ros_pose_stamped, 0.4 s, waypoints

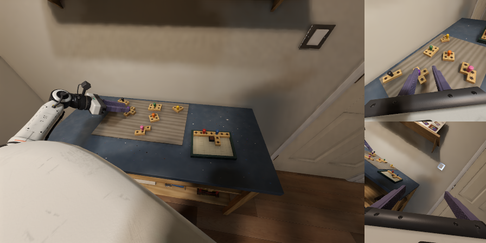R 314 -398 244, 81 58 -7, 56 -72 40, 128. L 427 607 78, 77 -23 -59, -28 -96 1, 46. Base. Head 33 46. Camera 138 44 526, 59 38 -71, 54 -84 0
right_pose: {position: {x: 0.3138, y: -0.3979, z: 0.2436}, orientation: {x: -0.634, y: -0.364, z: -0.678, w: 0.071}}
right_gripper: {position: 0.1280}
left_pose: {position: {x: 0.4275, y: 0.6068, z: 0.0782}, orientation: {x: 0.883, y: -0.124, z: 0.447, w: 0.066}}
left_gripper: {position: 0.0456}
base: {forward: 0.0000, left: 0.0000, turn_left: 0.000}
head: {pan: 0.570, tilt: 0.795}

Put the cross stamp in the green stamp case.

right_pose: {position: {x: 0.3145, y: -0.3976, z: 0.2429}, orientation: {x: -0.635, y: -0.363, z: -0.678, w: 0.070}}
left_pose: {position: {x: 0.4204, y: 0.6344, z: 0.0769}, orientation: {x: 0.885, y: -0.079, z: 0.456, w: 0.041}}
